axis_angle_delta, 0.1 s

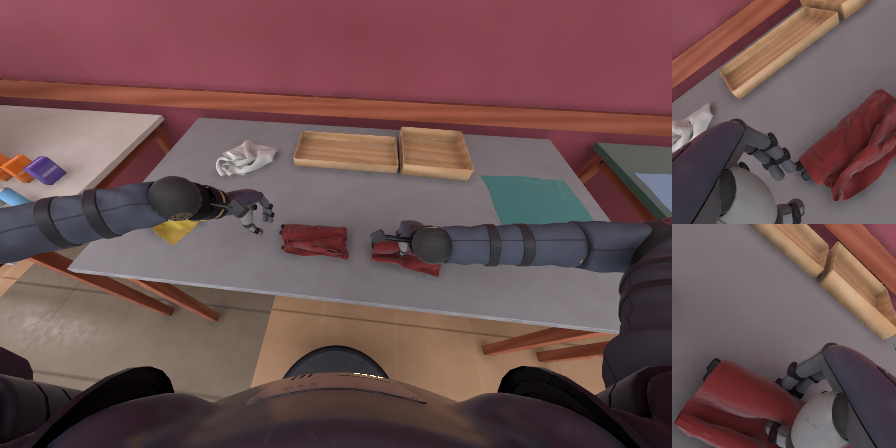R 444 -187 20, 0 0 -100, 98 -18 0, 14, tips 15 30 124, 24 57 125, 6 59 125, -10 43 56, -22 42 51. L 457 186 118, -6 -17 -98, -95 31 0, 25, tips 15 -27 124, 23 -67 125, 6 -67 125, -10 -40 66, -21 -39 60. Base. Head 0 54. Camera 123 0 585, 58 0 -81, 0 -100 0

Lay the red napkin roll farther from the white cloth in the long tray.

right position: 0.0 0.0 0.6; rotation: -0.04 -1.00 0.01 0.1; gripper: 0.0; thumb: 0.1 1.2 -0.3; index: -0.1 -0.6 -0.2; middle: 0.0 -0.8 -0.2; ring: 0.0 0.0 0.0; little: 0.1 -0.1 0.0
left position: 0.0 0.0 0.0; gripper: 2.6; thumb: 0.0 0.0 0.0; index: 0.0 0.0 0.0; middle: 0.1 0.0 0.0; ring: 0.0 0.0 0.0; little: 0.1 0.0 0.0
